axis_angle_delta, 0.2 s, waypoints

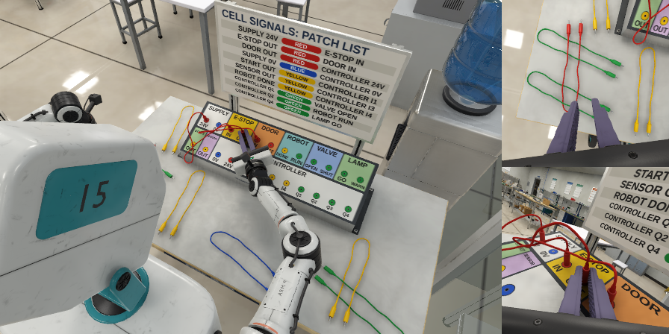R 738 134 120, 75 65 -10, 65 -71 26, 11. L 396 409 179, 18 0 -98, 37 -93 6, 23. Base. Camera 14 -273 981, 55 29 -79, 47 -88 0

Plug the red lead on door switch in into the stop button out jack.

right position: 0.0 -0.3 0.0; rotation: -0.30 -0.32 -0.90 0.4; gripper: 2.6
left position: 0.0 -0.1 0.0; rotation: 0.25 -0.92 -0.30 0.9
base: -0.1 0.0 0.0
